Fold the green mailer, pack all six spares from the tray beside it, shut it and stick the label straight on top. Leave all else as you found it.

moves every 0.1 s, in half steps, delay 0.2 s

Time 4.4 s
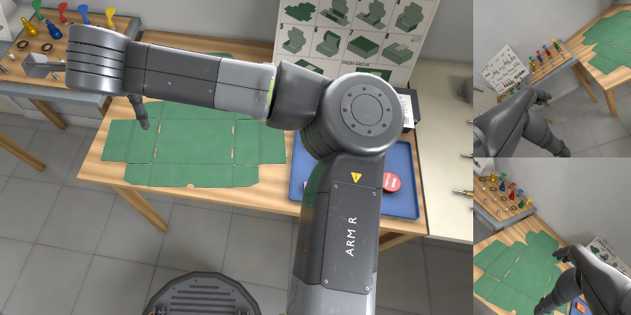C563 R456609339500600501506499600096t515488623i521606624m504606625r487607622l472604602e532572298 L341627312500600500494500400096t515512623i521394624m504394625r487393622l472396602e332633233

hold
hold
R499498497498500503500e499490497
R493502493495502508500
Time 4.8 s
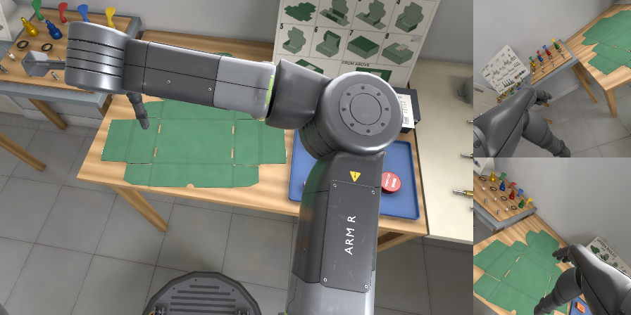C563 R456608339500600500506500600096t515488623i521606624m504606625r487607622l472604602e532572298 L341627312500600500495500400096t515512623i521394624m504394625r487393622l472396602e332633233

R487506487493504515500e501496498
R480514480489506521500
R473514475483508527500e504504500
R466514471476512534500e506500499
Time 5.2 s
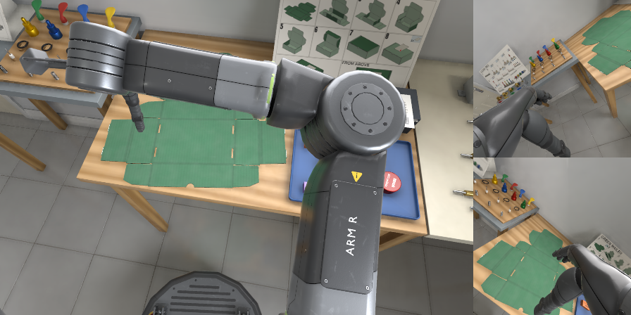C563 R453610337491600496508505600096t515488623i521606624m504606625r487607622l472604602e533572298 L341628312500600500494500400096t515512623i521394624m504394625r487393622l472396602e332633233

R461514465472516539500e508500498
R455516459465520544500e509512501
R449504453459524549500e510508499
R445502448451530554500e512510500
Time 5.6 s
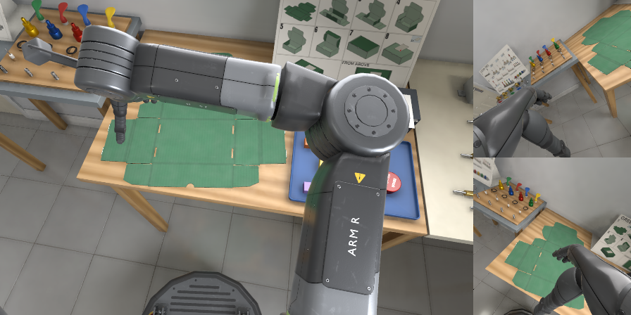C563 R444613330465592481514526596096t515488623i521606624m504606625r487607622l472604602e534573298 L341627312500600500494500400096t515512623i521394624m504394625r487393622l472396602e332633233

R445494445443536556500e514512500 Le501498498
R444480447434540558500e514512500
R448472452425546557500e517514499
R451458459415552557500e518512498
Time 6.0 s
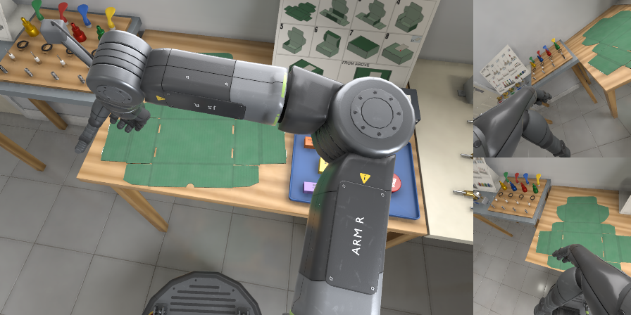C563 R431612319429561464517564575096t515488623i521606624m504606625r487607622l472604602e537575298 L341627312500600500494500400096t515512623i521394624m504394625r487393622l472396602e332633233

R456450469405558555500e518514498 Le501502503
R461442482396560554500e518514498
R469442497390562553500e517522499
R475438513381564552500e518518498
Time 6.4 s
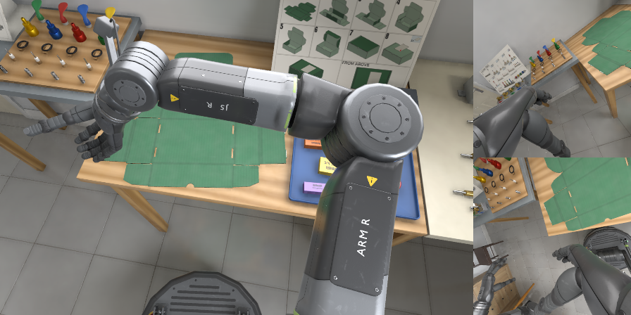C563 R421602313405515473507596527096t515488623i521606624m504606625r487607622l472604602e540576297 L341627312500600500494500400096t515512623i521394624m504394625r487393622l472396602e332632233

R482448524373562549500
R486456534367560547500
R493472541366558545500
R498490544366556545500
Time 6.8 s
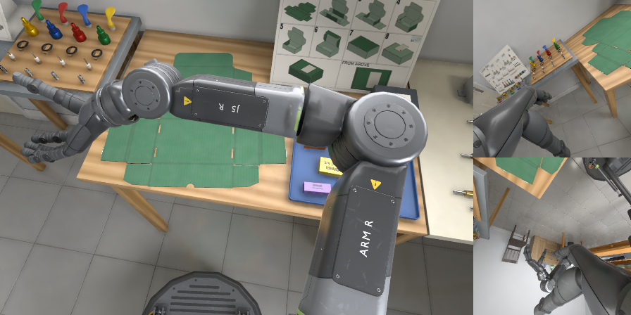C563 R415589319408475529463576447096t515488623i521606624m504606625r487607622l472604602e543582297 L341627312500600500494500400096t515512623i521394624m504394625r487393622l472396602e332633233

R506512547369554541500
R513534549369554541500
R522550547370556540500
R529570540374558537500e495524504
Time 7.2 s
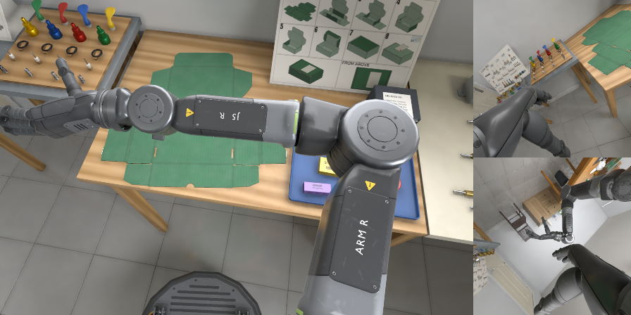C563 R416590331433501575425498433096t515488623i521606624m504606625r487607622l472604602e543586298 L341627312500600500495500400096t515512623i521394624m504394625r487393622l472396602e332633233

R538584534377560535500e493520503
R543594523387560532500e493520503
R545602508393562529500e492522505
R546606492402562523500e488520504
